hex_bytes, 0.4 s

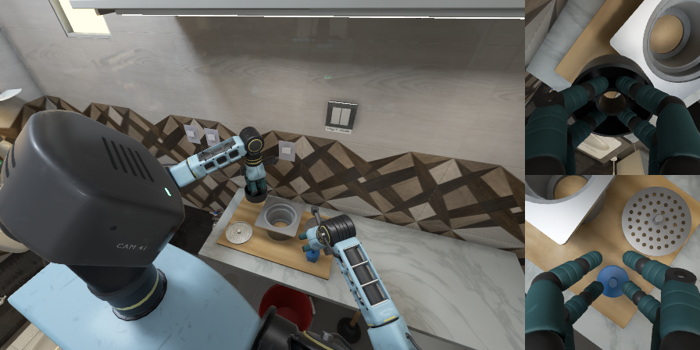R 136 705 464, -12 88 46, 96 0 27, 19, tips 19 -18 131, 19 18 131, -19 18 131, -19 -18 131. L -54 642 650, 0 100 0, 37 0 -93, 7, tips 19 11 131, 19 -12 130, -19 -13 130, -19 13 130. Base. Camera 1660, -3 66 75, 100 5 0

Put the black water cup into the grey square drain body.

7FE803800800800800D3C8008008008008008008008008008008008009D8B8A888800800800FFF800800800800800800800800800800800800800800800
